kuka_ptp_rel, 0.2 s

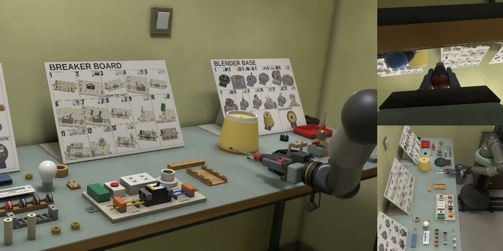R joints -46 87 -34 139 60 -66 -128, 426 -167 64, 72 -69 -6, 69 72 0, 33. Torso joints 573. Camera 601 1122 500, 5 -96 -27, -99 -7 9

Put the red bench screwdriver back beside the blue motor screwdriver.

PTP_REL {A1 0.16, A2 2.34, A3 1.62, A4 -2.28, A5 2.62, A6 -0.07, A7 -0.57}
GRIP(0.0)
